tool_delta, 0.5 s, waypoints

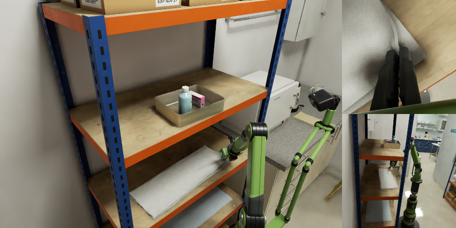R 294 893 1030, -16 83 53, 96 1 28, 5. Camera 1875, 0 50 86, 100 1 0

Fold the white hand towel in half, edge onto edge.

R500500500500500500552
